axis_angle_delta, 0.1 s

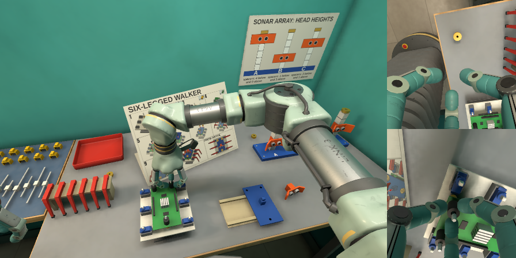R 490 -35 98, 0 -2 -100, -98 18 0, 17, tips 0 -15 146, 15 8 146, -15 9 146. L 344 294 224, 0 0 -100, 94 33 0, 26, tips 0 20 146, 18 -11 147, -18 -10 147. Base. Head -13 38. Camera 110 -18 605, 76 -18 -62, -23 -97 0

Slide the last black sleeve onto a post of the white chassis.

right position: -0.7 -1.9 2.4; rotation: -0.09 0.09 0.99 0.8; gripper: 3.0; thumb: 0.0 -0.7 0.0; index: 0.5 0.3 0.0; middle: -0.6 0.3 0.1
left position: 0.0 0.0 0.0; rotation: 0.96 -0.29 -0.05 0.1; gripper: 2.5; thumb: 0.0 0.0 0.0; index: 0.0 0.0 0.0; middle: 0.1 0.1 0.0
base: 0.0 0.0 0.0
head: -0.1 0.0
